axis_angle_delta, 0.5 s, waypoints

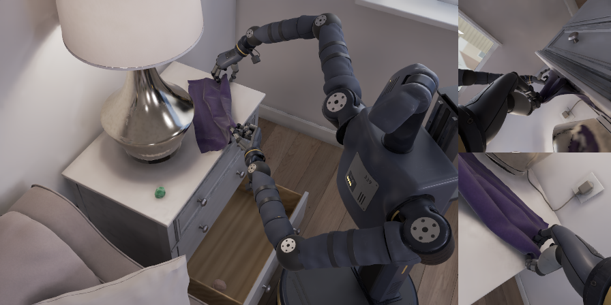R 277 -766 759, 5 -7 -100, 99 -9 5, 32, tips 15 23 124, 24 71 125, 6 71 125, -10 40 66, -21 39 60. L 342 -427 829, 50 -86 5, 85 50 18, 0, tips 13 -39 125, 24 -48 125, 6 -50 127, -10 -43 56, -22 -42 51. Camera 692 661 2007, -19 -63 -75, -96 28 1

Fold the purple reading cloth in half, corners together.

right position: -1.4 -0.9 0.9; gripper: 3.1; thumb: 0.0 0.1 0.0; index: 0.0 0.0 0.0; middle: 0.0 -0.1 0.0; ring: 0.0 0.0 0.0; little: 0.0 0.0 0.0
left position: 0.0 0.0 0.0; thumb: 0.7 -3.5 -1.8; index: -0.6 1.7 -0.8; middle: -0.3 2.0 -1.2; ring: 0.0 0.0 0.0; little: 0.0 0.0 0.0
